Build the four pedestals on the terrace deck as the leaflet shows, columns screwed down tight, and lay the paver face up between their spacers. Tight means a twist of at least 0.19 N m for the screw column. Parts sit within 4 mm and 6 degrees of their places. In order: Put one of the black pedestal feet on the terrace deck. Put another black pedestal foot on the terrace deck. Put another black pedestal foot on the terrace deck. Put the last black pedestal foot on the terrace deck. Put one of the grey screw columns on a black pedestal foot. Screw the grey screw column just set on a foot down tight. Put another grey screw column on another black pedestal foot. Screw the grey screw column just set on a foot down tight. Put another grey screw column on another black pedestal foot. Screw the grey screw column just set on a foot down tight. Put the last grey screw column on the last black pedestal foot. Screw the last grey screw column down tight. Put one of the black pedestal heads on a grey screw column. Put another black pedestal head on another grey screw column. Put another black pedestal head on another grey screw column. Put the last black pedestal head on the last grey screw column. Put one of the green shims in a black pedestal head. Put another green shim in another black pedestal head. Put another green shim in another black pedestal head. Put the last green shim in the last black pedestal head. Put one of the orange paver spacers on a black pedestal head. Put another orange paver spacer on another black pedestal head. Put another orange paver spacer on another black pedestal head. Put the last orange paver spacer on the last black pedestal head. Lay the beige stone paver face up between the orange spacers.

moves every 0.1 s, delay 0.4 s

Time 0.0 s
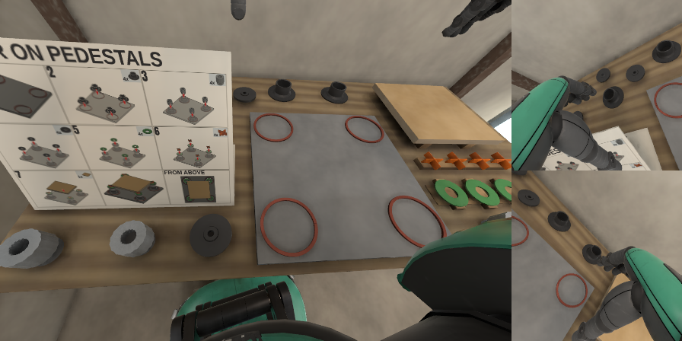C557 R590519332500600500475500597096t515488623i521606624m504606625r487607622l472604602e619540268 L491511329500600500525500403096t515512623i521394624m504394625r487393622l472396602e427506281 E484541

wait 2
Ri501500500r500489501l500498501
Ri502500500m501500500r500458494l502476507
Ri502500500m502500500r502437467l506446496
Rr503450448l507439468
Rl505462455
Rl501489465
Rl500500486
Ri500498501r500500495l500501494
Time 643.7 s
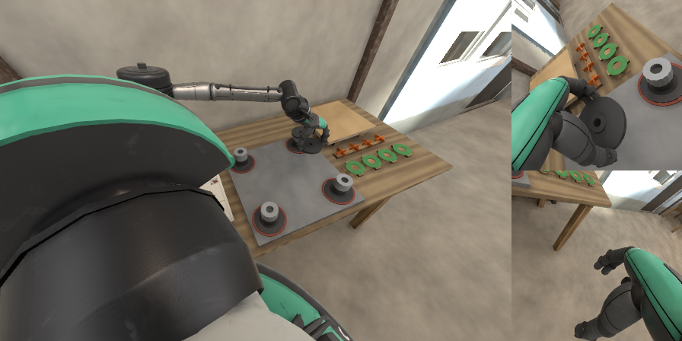C550 R624591226500600501547499588084t515497624i524596625m506596625r490540566l478539559e575514134 L546601369500600500406500466076t514497624i524407625m506406625r490457556l478458551e439538348 E552548

L536505475500511499500
L532509478500510500500e531508502
L525515482500508500500
L515521489501505499500
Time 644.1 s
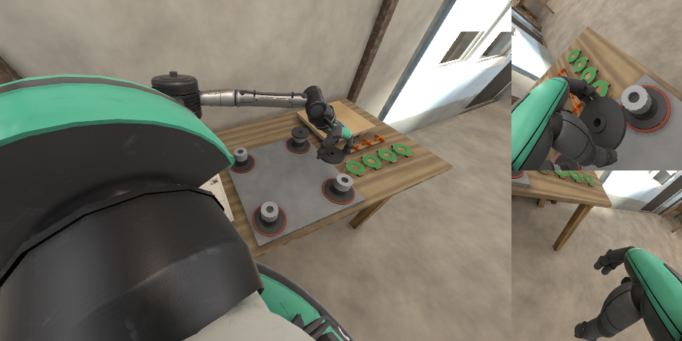C550 R624591226500600501547499588084t515497624i524596625m506596625r490540566l478539559e575514134 L562603358500600500401500483076t514497624i524407625m506406625r490457556l478458551e453544350 E552548

L506524494
L500524498
L499520500
L499514501500500500500
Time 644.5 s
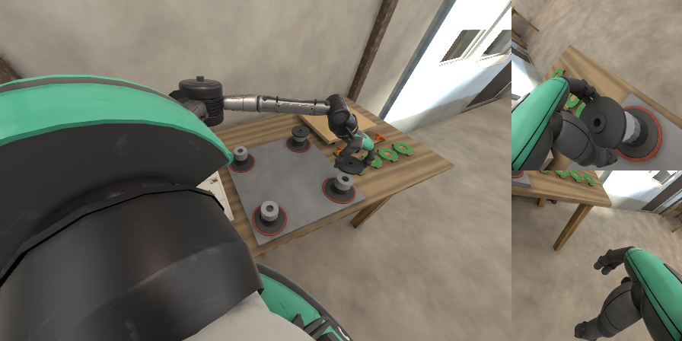C550 R624590225500600501547499588084t515497624i524596625m506596625r490540566l478539559e575513134 L574607349500600500400500497076t514497624i524407625m506406625r490457556l478458551e465547351 E552548

L500509500
L500504500
hold
hold
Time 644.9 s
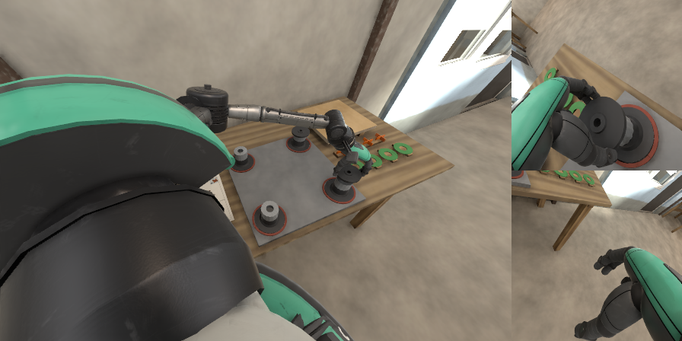C550 R624590225500600501547499588084t515497624i524596625m506596625r490540566l478539559e575513134 L575616348500600500400500498076t514497624i524407625m506406625r490457556l478458551e468551349 E552548

L500500500
L500502500501500501500
L501504500
L501506499502500501500
L500507499
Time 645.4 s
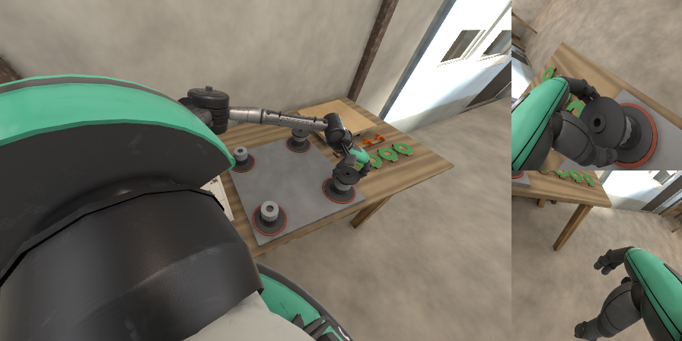C550 R624590225500600501547499588084t515497624i524596625m506596625r490540566l478539559e575513134 L575618348500600500400500498076t514497624i524407625m506406625r490457556l478458551e468552349 E552548

L500507500
L500507501
L500506500
L500504500
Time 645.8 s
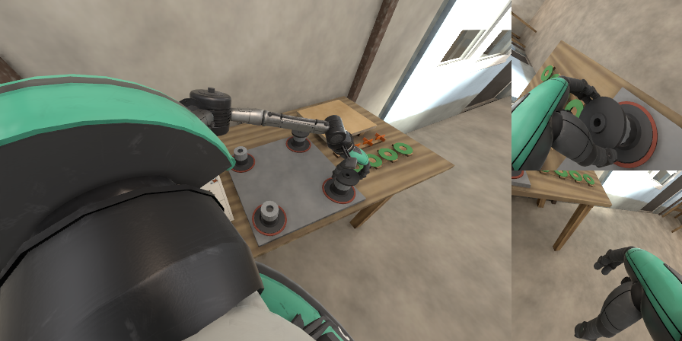C550 R624590225500600501547499588084t515497624i524596625m506596625r490540566l478539559e575513134 L575620348499600502400499498076t514497624i524407625m506406625r490457556l478458551e469552349 E552548

L500503500
L500503500
hold
hold
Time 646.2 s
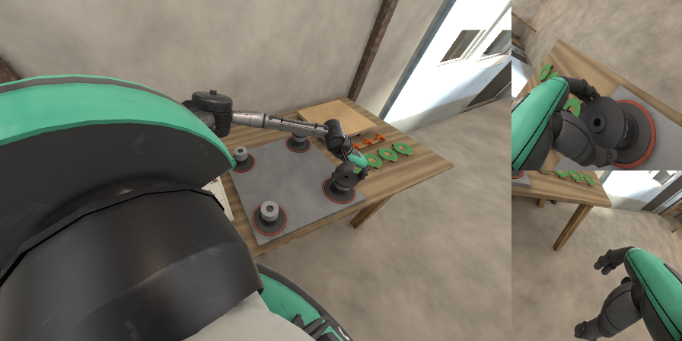C550 R624590225500600501547499588084t515497624i524596625m506596625r490540566l478539559e575513134 L575623348499600502400499498076t514498624i524407625m506406625r490457556l478458551e470554348 E552548

Lt500493500i500503500m500503500
L500501500t500499500i500499500m500499500
Lt500501500
L500500500t500501500i500498500m500498500
Lt500502500i500498500m500498500
Lt500502500i500497500m500497500
Lt500508500i500493500m500492500r500500503l500501503
Lt501511499i500490499m500491500r500501504
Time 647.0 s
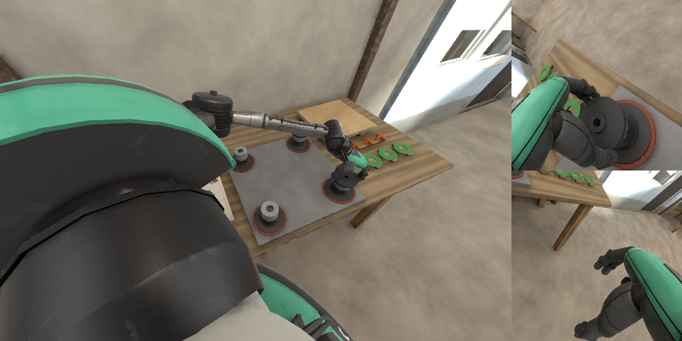C550 R624590225500600501547499588084t515497624i524596625m506596625r490540566l478539559e575513134 L575623348499600502400499498080t514500624i524405625m506405625r490457556l478458551e470554348 E552548

Li500493499r500502507l501502506
Ll500501503
Lr500500503
Lr500500502l500500502
L500499500r500500502
